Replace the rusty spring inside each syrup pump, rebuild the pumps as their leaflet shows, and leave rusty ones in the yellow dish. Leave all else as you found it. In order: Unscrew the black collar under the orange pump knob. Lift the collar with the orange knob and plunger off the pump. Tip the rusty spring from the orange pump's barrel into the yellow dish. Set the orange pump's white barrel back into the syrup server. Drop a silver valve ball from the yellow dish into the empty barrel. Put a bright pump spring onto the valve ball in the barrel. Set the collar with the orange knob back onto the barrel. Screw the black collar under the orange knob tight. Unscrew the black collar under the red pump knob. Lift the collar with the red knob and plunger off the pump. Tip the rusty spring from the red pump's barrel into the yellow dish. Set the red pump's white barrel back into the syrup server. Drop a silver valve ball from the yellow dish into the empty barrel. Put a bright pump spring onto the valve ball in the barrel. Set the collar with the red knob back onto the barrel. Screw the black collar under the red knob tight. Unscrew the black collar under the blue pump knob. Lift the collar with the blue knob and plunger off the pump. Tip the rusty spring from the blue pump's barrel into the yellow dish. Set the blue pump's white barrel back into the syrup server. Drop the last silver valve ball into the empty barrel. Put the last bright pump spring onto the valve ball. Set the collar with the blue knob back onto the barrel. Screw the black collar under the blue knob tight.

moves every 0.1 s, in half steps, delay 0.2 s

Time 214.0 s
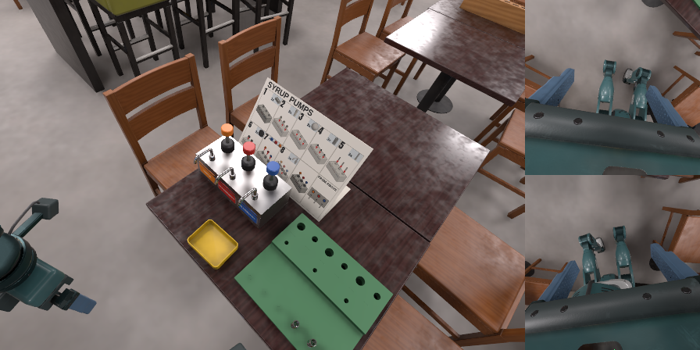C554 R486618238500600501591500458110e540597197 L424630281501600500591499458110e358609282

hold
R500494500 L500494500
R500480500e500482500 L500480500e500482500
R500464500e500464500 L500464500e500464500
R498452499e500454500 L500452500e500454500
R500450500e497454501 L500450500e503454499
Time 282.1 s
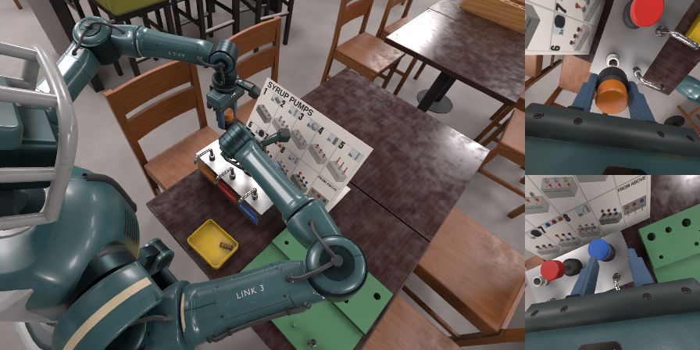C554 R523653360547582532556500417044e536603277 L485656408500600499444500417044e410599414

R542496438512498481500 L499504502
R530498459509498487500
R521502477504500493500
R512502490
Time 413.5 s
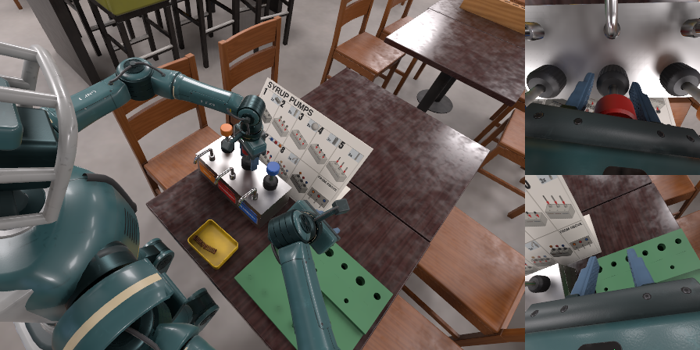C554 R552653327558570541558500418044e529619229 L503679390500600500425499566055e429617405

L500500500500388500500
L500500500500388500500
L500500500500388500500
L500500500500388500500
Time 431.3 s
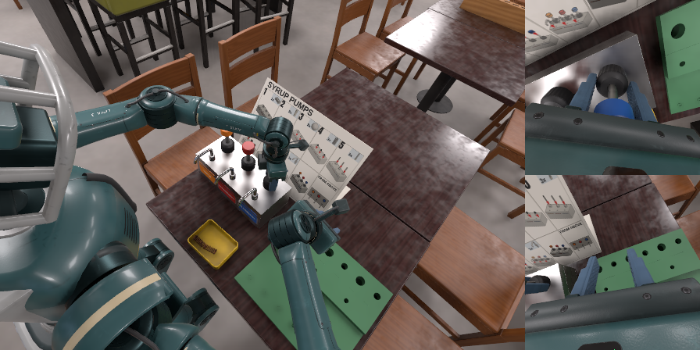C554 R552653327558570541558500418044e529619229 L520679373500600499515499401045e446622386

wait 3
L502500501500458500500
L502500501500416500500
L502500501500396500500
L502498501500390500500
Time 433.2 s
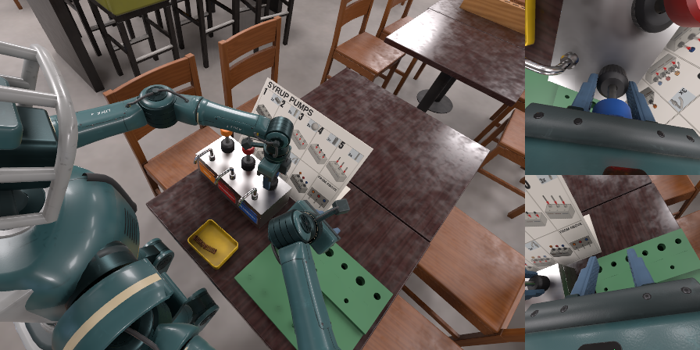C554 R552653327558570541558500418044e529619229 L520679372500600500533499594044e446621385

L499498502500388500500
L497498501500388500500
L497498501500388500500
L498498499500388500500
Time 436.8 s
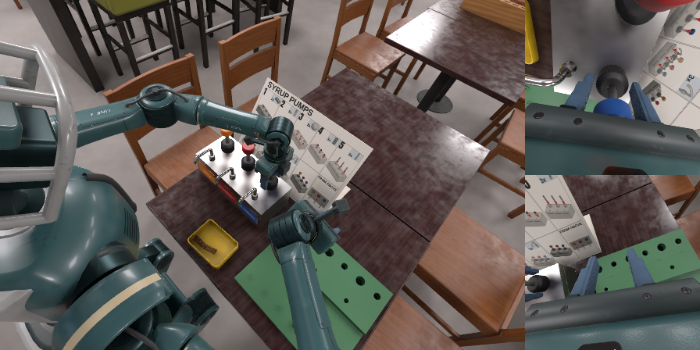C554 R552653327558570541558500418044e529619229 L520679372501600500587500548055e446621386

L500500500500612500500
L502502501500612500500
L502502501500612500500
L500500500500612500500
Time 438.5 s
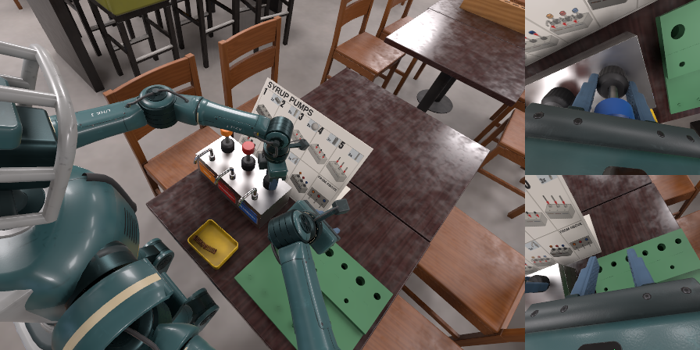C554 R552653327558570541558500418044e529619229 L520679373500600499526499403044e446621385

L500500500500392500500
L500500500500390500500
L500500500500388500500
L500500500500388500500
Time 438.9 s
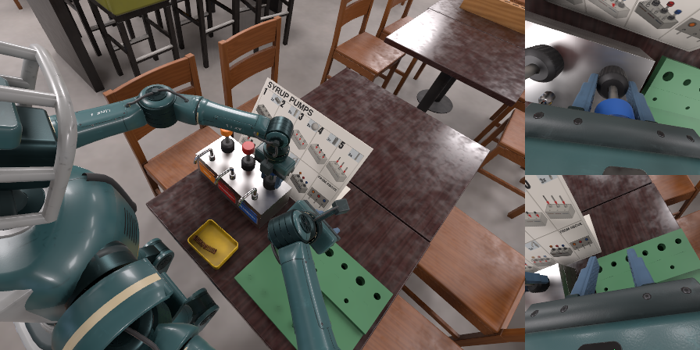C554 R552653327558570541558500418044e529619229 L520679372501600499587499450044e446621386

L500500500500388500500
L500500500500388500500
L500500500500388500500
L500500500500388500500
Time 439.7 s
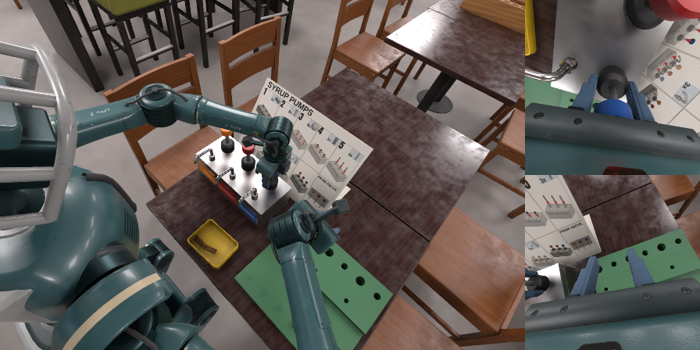C554 R552653327558570541558500418044e529619229 L520679372500600501543499590044e446620386

L501500503500388500500
L501500503500388500500
L501500503500386500500
L501500503500386500500
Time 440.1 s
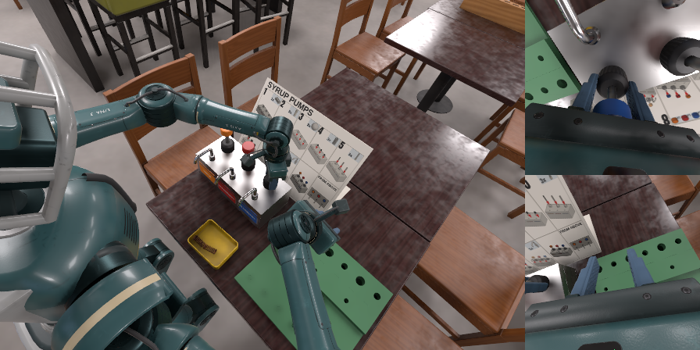C554 R552653327558570541558500418044e529619229 L520679372500600501454499589044e446620386

L501500503500388500500
L501500503500388500500
L501500503500388500500
L501500503500388500500
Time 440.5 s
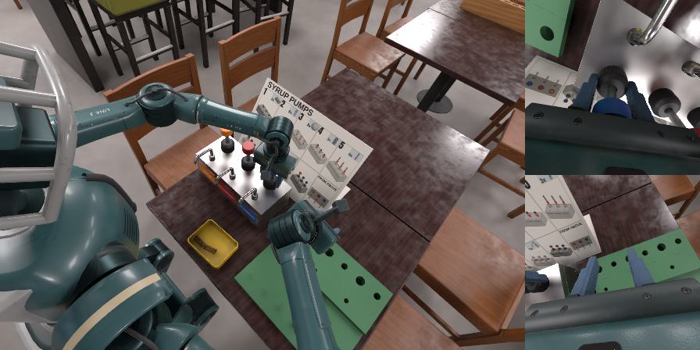C554 R552653327558570541558500418044e529619229 L520679372499600500407499536044e446620385

L501500503500388500500
L499500502500388500500
L500500500500390500500
L500500500500412500500
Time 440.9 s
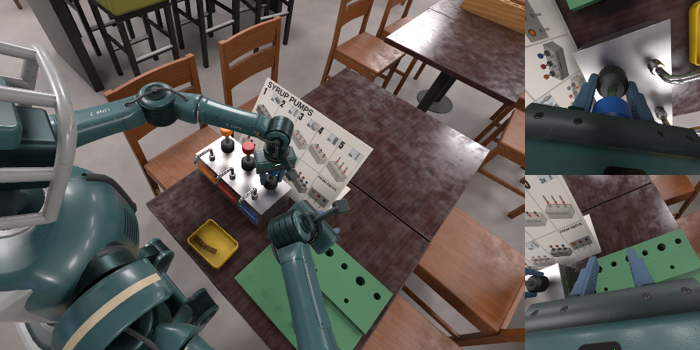C554 R552654327558570541558500418044e529619229 L521679372499600500415499447044e446619385

L499500502500440500514
L499500502500468500511
L500500500
hold
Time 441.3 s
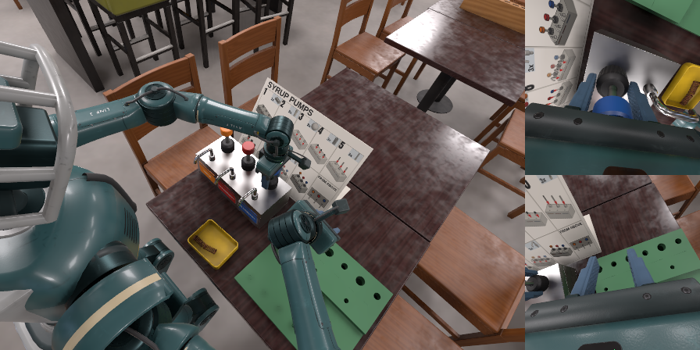C554 R552653327558570541558500418044e529619229 L520679373499600499441499419055e446619385

L500500500500508500500
L500500500500542500500
L500500500500580500500
L500500500500602500500
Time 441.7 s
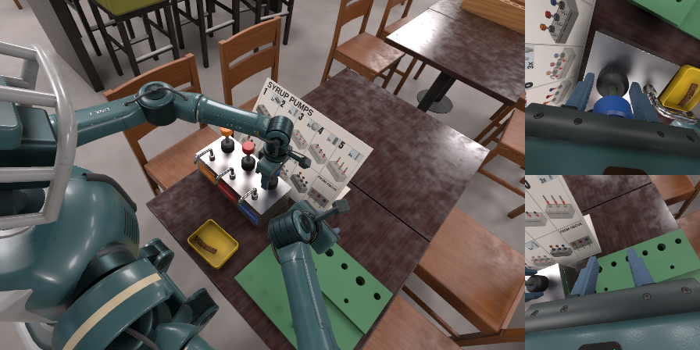C554 R552653327558570541558500418044e529619229 L520679373499600500426499433055e446619385

L500500500500608500500
L500500500500610500500
L500500500500612500500
L500500500500612500500
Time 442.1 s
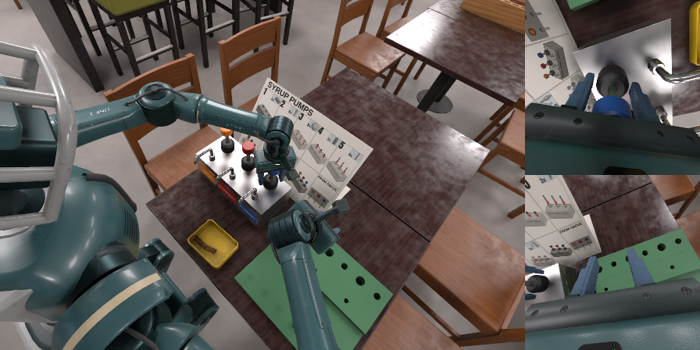C554 R552653327558570541558500418044e529619229 L521679372499600500400499495055e446619385

L500500500500614500500
L500502500500612500500
L500502500500612500500
L500502500500612500500
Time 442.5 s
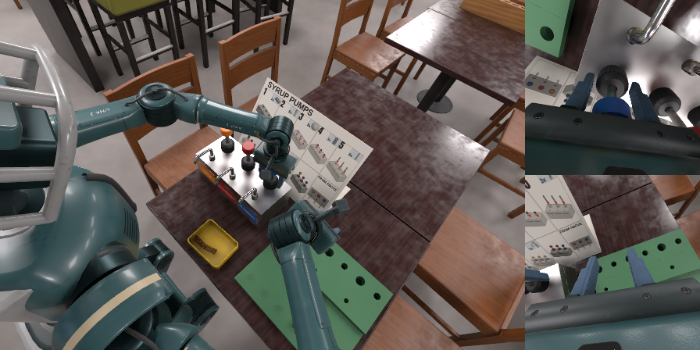C554 R552653327558570541558500418044e529619229 L520679372499600501436499577055e446620385

L500500500500612500500
L502500501500612500500
L502500501498612499500
L500502500498612499500
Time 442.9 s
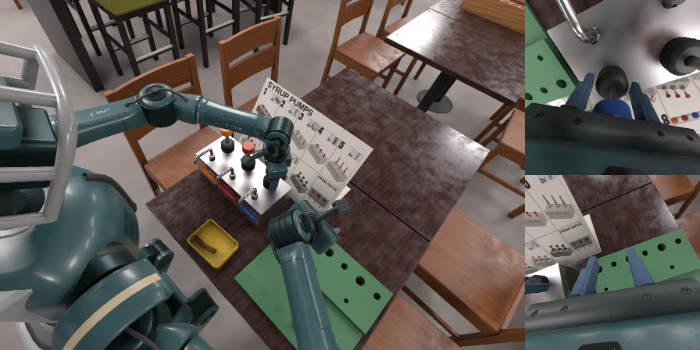C554 R552653327558570541558500418044e529619229 L520679372500600501514499599055e446620385

L500502500500612500500
L500500500500612500500
L500500500500612500500
L499502502500612500500
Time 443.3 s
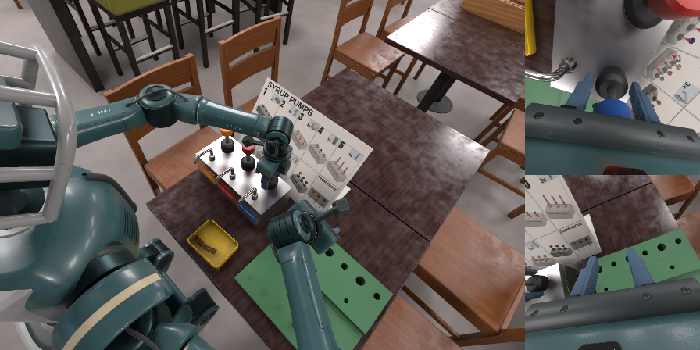C554 R552653327558570541558500418044e529619229 L520679372500600500576500565055e446621385

L500502500500612500500
L500500500500612500500
L500500500500612500500
L500500500500612500500
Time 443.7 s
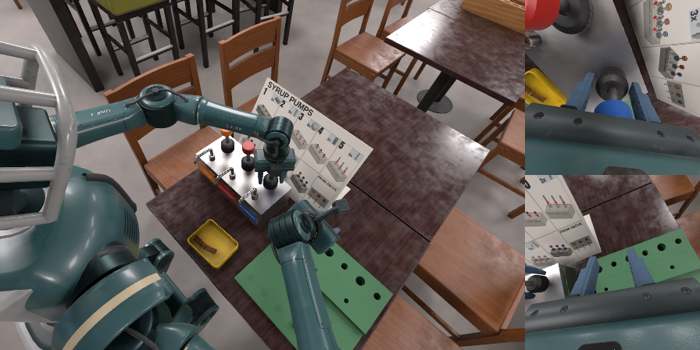C554 R552653327558570541558500418044e529619229 L520679372500600500598500478055e446621385

L500500500500612500500
L500500500500612500500
L500500500500606500500
L500500500500584500500
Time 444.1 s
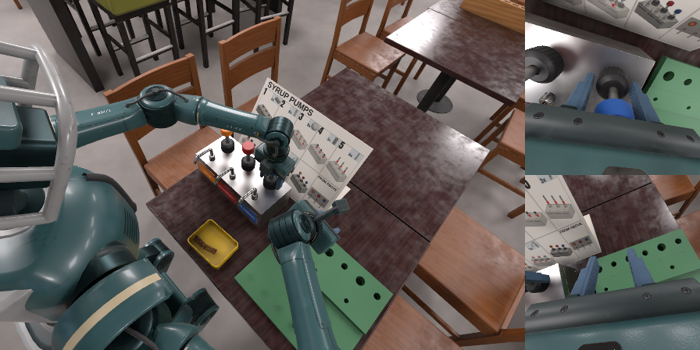C554 R552653327558570541558500418044e529619229 L520679373500600499559499419055e446621386

L500500500500558500479
L500500500500532500500
L500500500500512500500
hold
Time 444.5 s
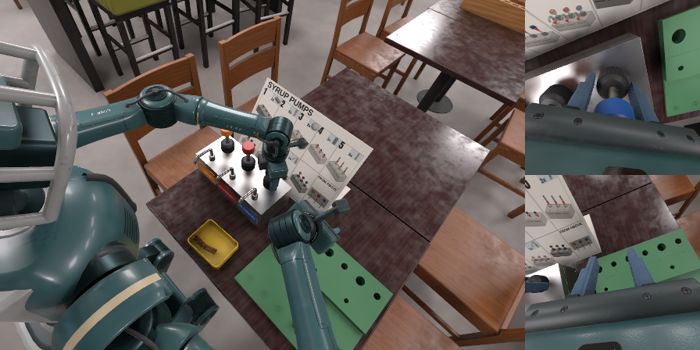C554 R552653327558570541558500418044e529619229 L520679373500600499517499401045e446621386

L500500500500500500500
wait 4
L499500502500460500500
L499500502500418500500
L499500502500396500500
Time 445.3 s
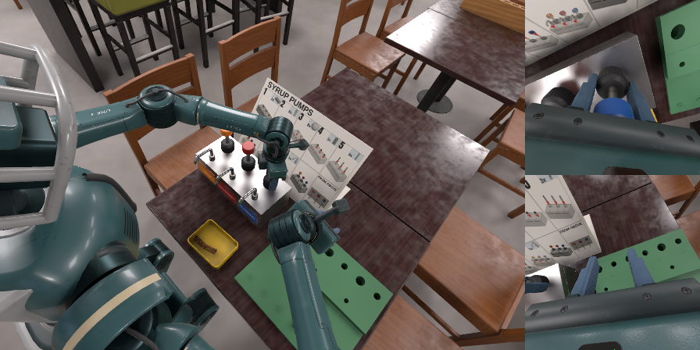C554 R552653327558570541558500418044e529619229 L520679373500600499526499403045e446621386

L499498502500390500500
L499498502500388500500
L500498500500388500500
L500498500500388500500
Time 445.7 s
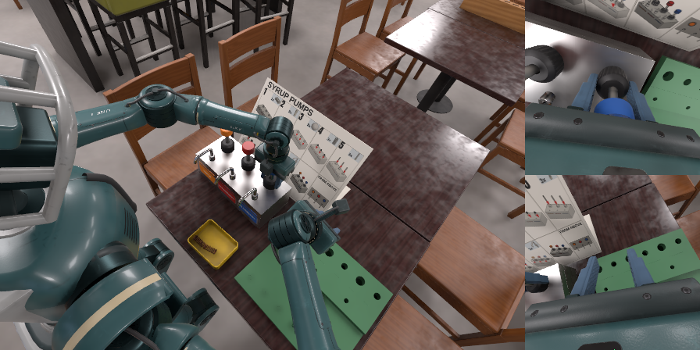C554 R552654327558570541558500418044e529619229 L520679372501600500587499450045e446621386

L500498500500388500500
L500498500500388500500
L500500500500388500500
L500500500500386500500
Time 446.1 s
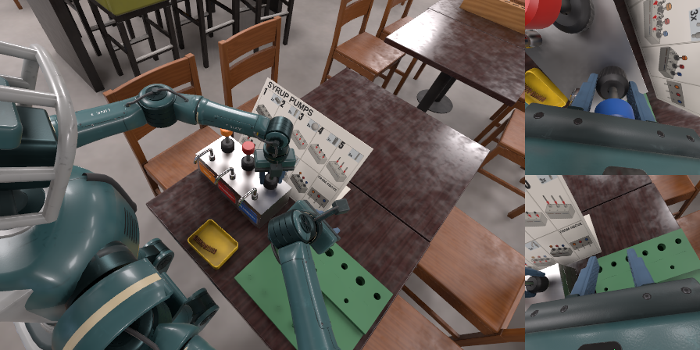C554 R552653327558570541558500418044e529619229 L519679372501600500592499539045e446621386

L500500500500386500500
L500498500500388500500
L500498500500388500500
L500498500500388500500
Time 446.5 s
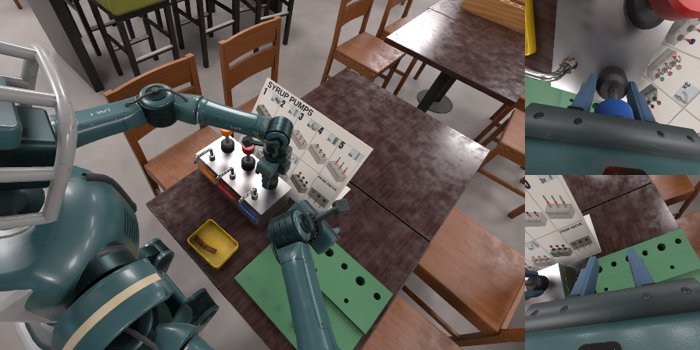C554 R552653327558570541558500418044e529619229 L520679372500600501533499594045e446620386

L500500500500388500500
L500500500500388500500
L501500503500388500500
L501500503500388500500
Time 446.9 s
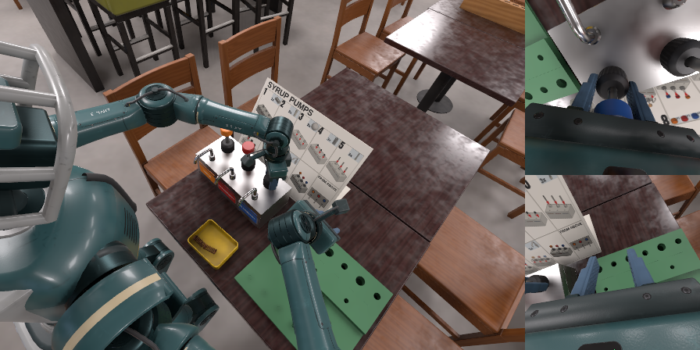C554 R552653327558570541558500418044e529619229 L520679372500600501463499593045e446620386

L501500503500388500500
L501500503500388500500
L501500503500388500500
L501500503500388500500
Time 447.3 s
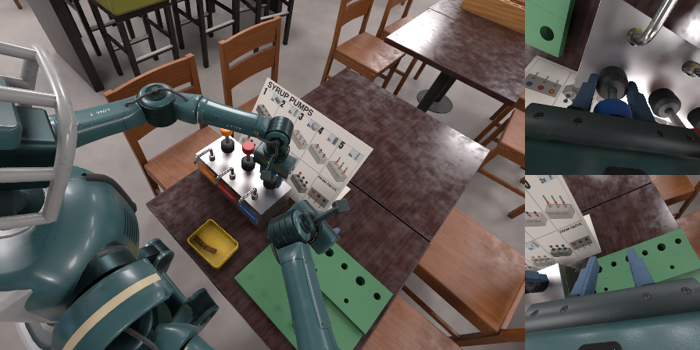C554 R552653327558570541558500418044e529619229 L521679372499600500404499526045e446620385

L501498503500388500500
L501498503500388500500
L501498503500392500500
L499498502500412500500
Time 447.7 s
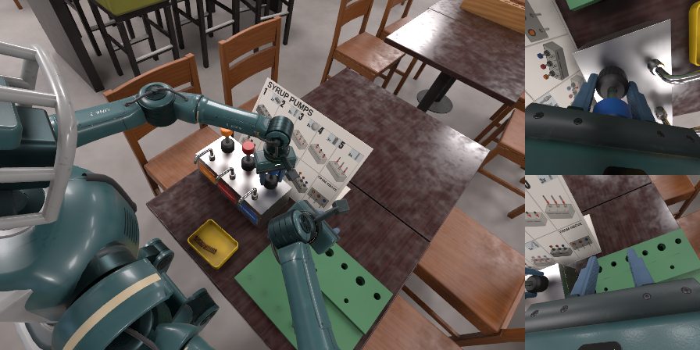C554 R552654327558570541558500418044e529619229 L521679372499600500410499456045e446619385

L499500502500438500514
L499500502500468500510
hold
hold
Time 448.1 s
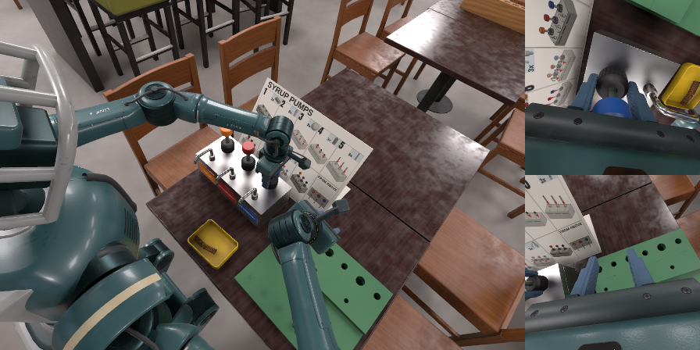C554 R552653327558570541558500418044e529619229 L520679373499600499440499420054e446619386

L501500498500506500500
L500500500500540500500
L500500500500576500500
L500500500500598500500
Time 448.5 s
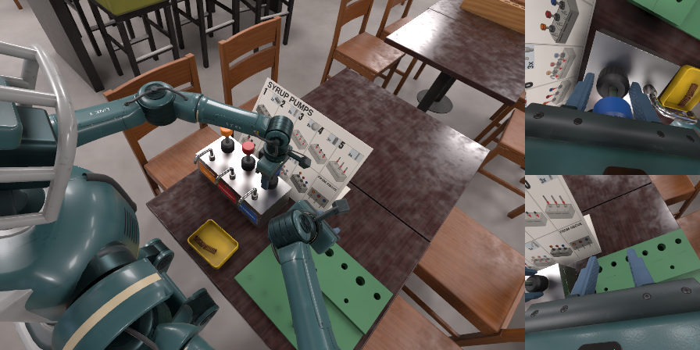C554 R552653327558570541558500418044e529619229 L520679373499600499426499432055e446619385

L501500498500606500500
L500500500500608500500
L500502500500606500500
L500502500500606500500
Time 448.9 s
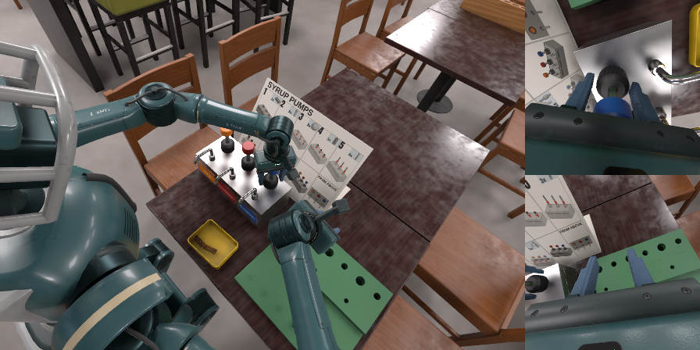C554 R552653327558570541558500418044e529619229 L521679372499600500400499503055e446619385

L500500500500608500500
L500500500501608498500
L500502500501608498500
L500502500500608500500
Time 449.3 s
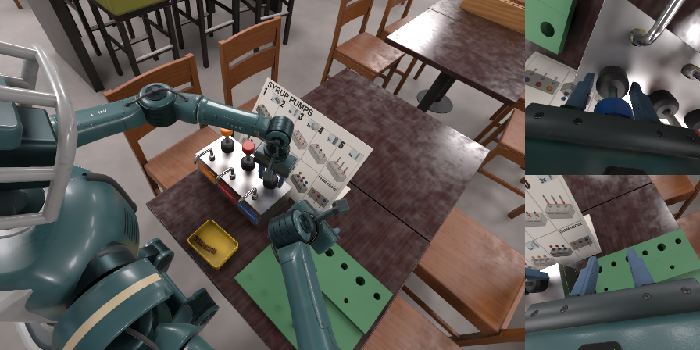C554 R552653327558570541558500418044e529619229 L520679372500600501432500573055e446620385

L500500500500606500500
L500500500500608500500
L500500500500608500500
L500500500500606500500
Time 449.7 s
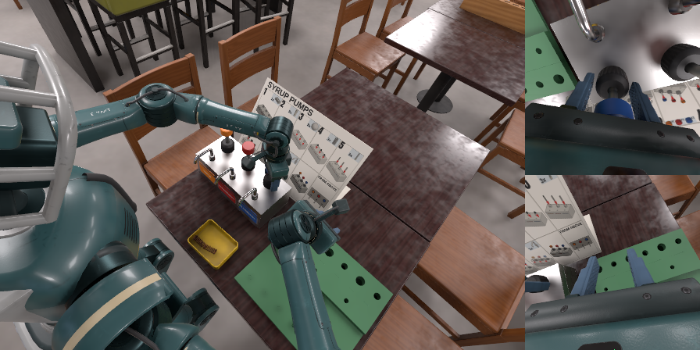C554 R552653327558570541558500418044e529619229 L520679372500600501494499600055e446620386

L500502500500608500500
L500502500500608500500
L500502500500608500500
L500502500500608500500
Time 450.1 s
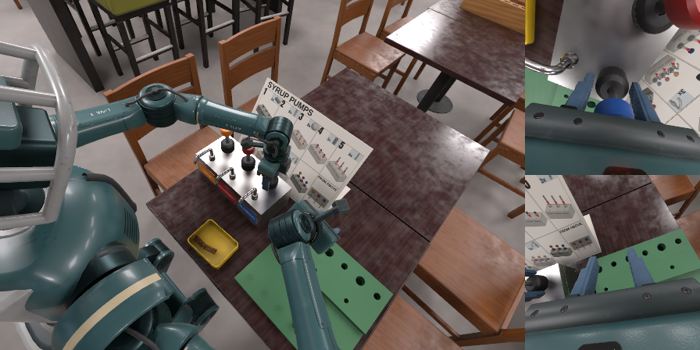C554 R552653327558570541558500418044e529619229 L520679372501600500567499574055e446621386

L500502500500602500500
L500500500500582500500
L500500500500556500479
L499500502500530500500
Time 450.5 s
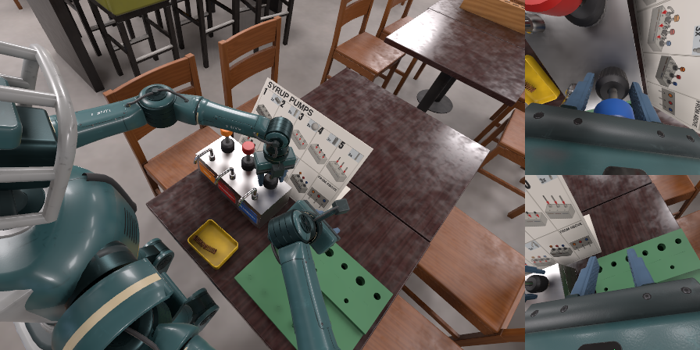C554 R552653327558570541558500418044e529619229 L519679372501600500599499512055e446621386

L501500503500512500500
hold
hold
L499500502500460500500
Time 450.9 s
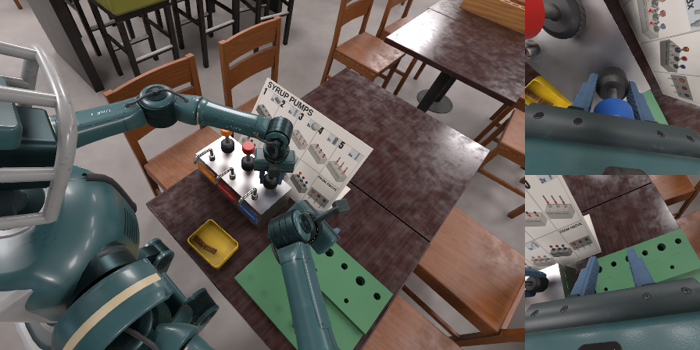C554 R552653327558570541558500418044e529619229 L519679372501600500600499498044e446621386

L499498502500420500500
L499498502500400500500
L499498502500394500500
L501498503500392500500
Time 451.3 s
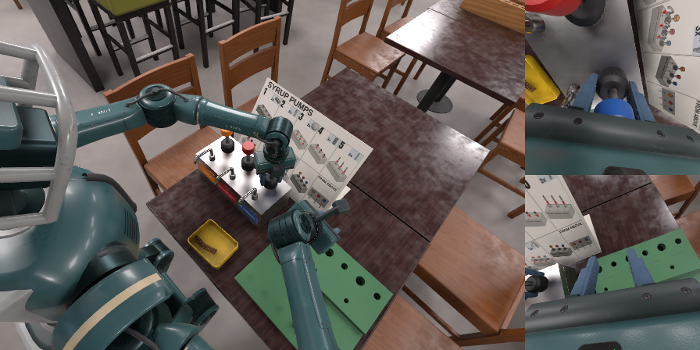C554 R552654327558570541558500418044e529619229 L520679372501600500586499551044e446621386

L501498503500390500500
L501498503500392500500
L501498503500392500500
L499498502500392500500
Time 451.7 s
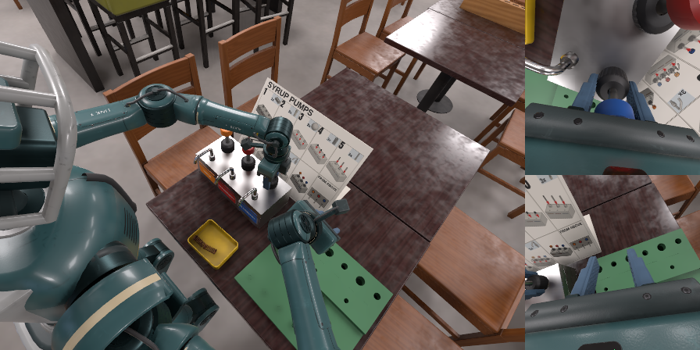C554 R552653327558570541558500418044e529619229 L520679372500600501533499594044e446621386

L499498502500390500500
L499498502500390500500
L499498502500392500500
L499498502500392500500
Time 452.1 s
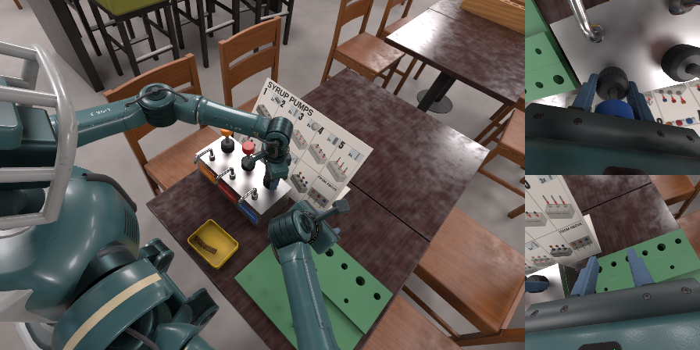C554 R552654327558570541558500418044e529619229 L520679372500600501456499590044e446620386

L499498502500392500500
L499498502500392500500
L499498502500392500500
L500498500500392500500
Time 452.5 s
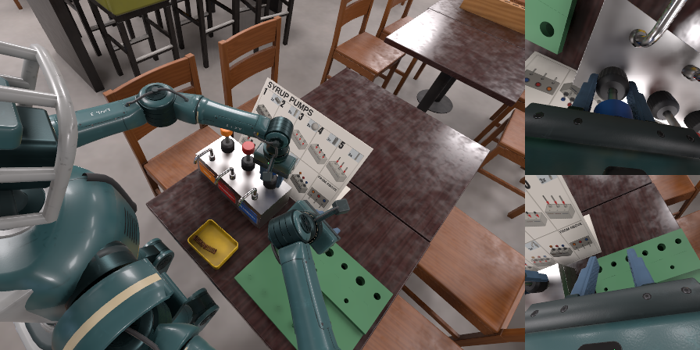C554 R552654327558570541558500418044e529619229 L521679372499600500405499531044e446620386

L502500501500392500500
L502498501500392500500
L500498500500398500500
L500498500500418500500
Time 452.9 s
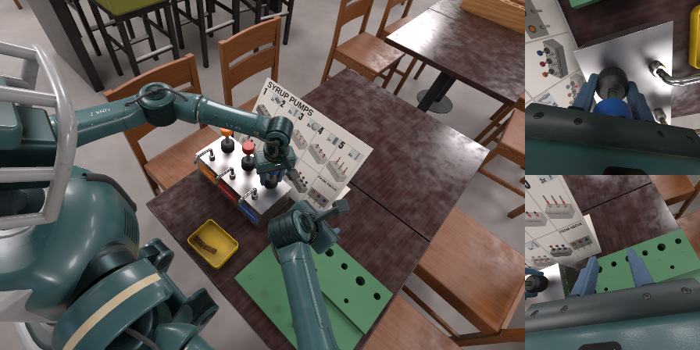C554 R552653327558570541558500418044e529619229 L521679372499600500411499454044e446619385

L500498500500442500500
L500494500500468500500
L500490500
L500492500
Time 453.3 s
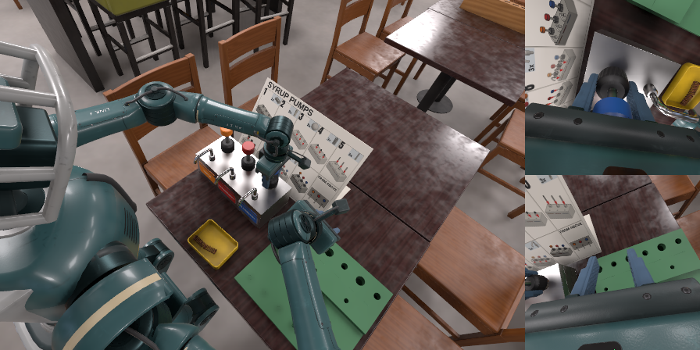C554 R552653327558570541558500418044e529619229 L520678373500600500441499419044e446619385

hold
hold
L500488500
L502474501
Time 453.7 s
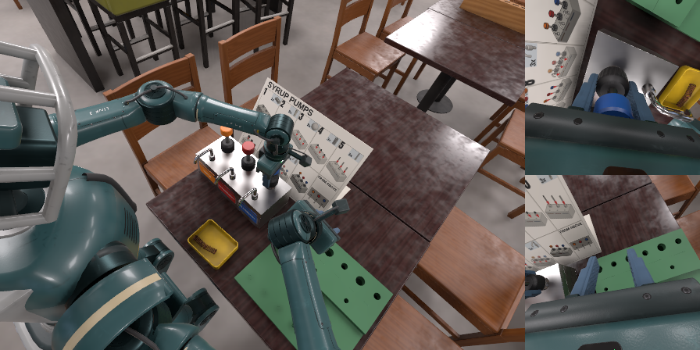C554 R552653327558570541558500418044e529619229 L520677373500600500441499419044e446618385

L502454501
R499500502 L500438500
R495500509 L498428499
R489500521 L498424499
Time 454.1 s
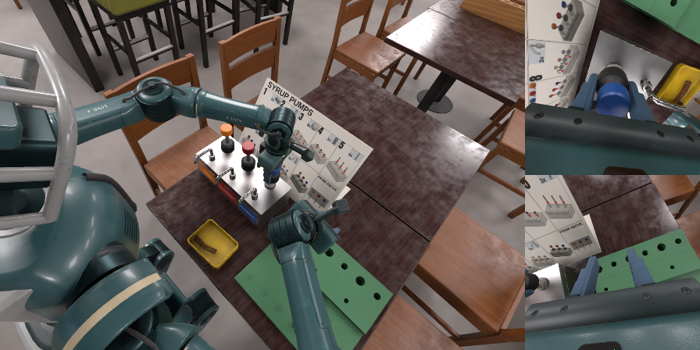C554 R552654327558570541558500418044e529619229 L520666373500600500441500419044e446614385

R477500542 L500416500
R463500560 L499408502
R452500577 L489410508
R444498588 L473424518
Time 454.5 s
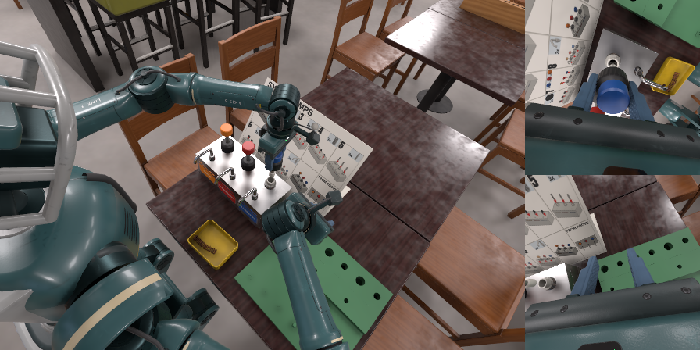C554 R546654337558570541557500418044e534618239 L520648373500600500441499419044e446605383

R441498594 L448450536
R440498593 L426474548
R440498593 L413488557
R441502589 L408496559
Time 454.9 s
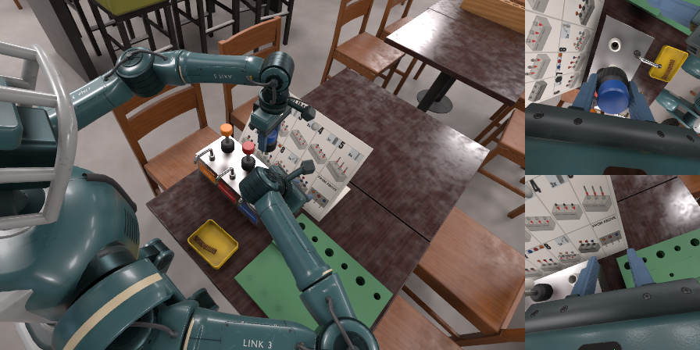C554 R533653357558571541557500418044e539617265 L508638381500600500441500419044e437598393

R449514579 L408500559
R459530564 L411504556e411488560
R475544541 L422502548e419484544
R486552522e494520526 L435500536
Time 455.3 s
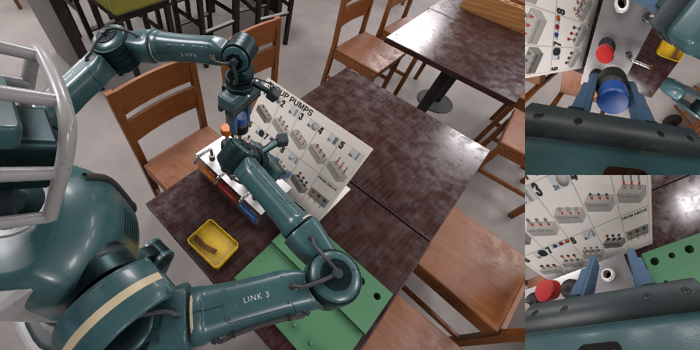C554 R523657373558570540557499418044e536618287 L489638393500600500441500419044e419597409

R494544508 L456500525
R496528503 L474500516
R498514499 L487500507
hold
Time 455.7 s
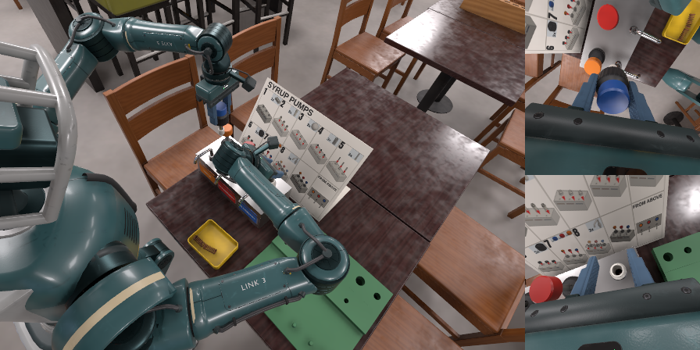C554 R522665374558570541557500418044e535622291 L480638398500600499441499419044e408596414

hold
hold
R500508500
R500518500
R500534500
